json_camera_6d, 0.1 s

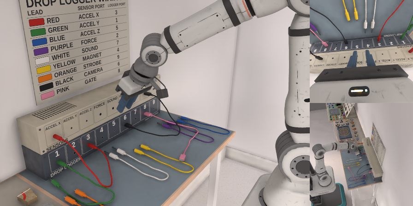R -93 10 907, -41 66 63, -60 31 -73, 25. Camera 1340, 0 -92 -39
{"arm": {"position": [-0.093, 0.010, 0.907], "rotation": [0.681, 0.681, -0.270, -0.604, 0.315, -0.732], "gripper": 0.025}}

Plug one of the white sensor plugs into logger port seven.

{"arm": {"position": [-0.103, 0.071, 0.917], "rotation": [0.681, 0.681, -0.269, -0.603, 0.312, -0.734], "gripper": 0.025}}
